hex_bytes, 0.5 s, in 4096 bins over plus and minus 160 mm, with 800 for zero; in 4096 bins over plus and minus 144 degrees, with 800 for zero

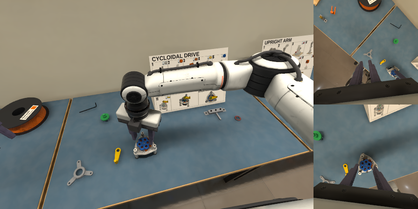R -53 467 242, 0 100 0, 96 0 -29, 57. L -345 264 136, 0 100 0, 44 0 90, 21. Base. Head -9 48. Camera 575, 0 74 67, 100 0 0

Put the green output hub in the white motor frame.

8F4BF94E28027FC86E8D88CBC1FA908007FF789C89800800800800800
